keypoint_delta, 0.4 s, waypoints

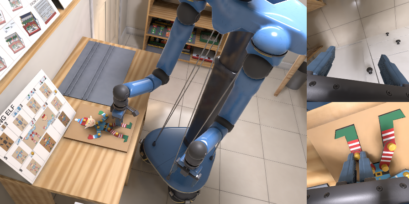R -32 1089 829, 0 100 0, -29 0 -96, 13. L 291 1093 549, -2 100 -2, 77 0 -63, 94. Base. Camera 1120, 10 74 67, 99 -13 0

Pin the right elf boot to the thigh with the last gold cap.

R500500501502501512495501489 L500500500 B500500500
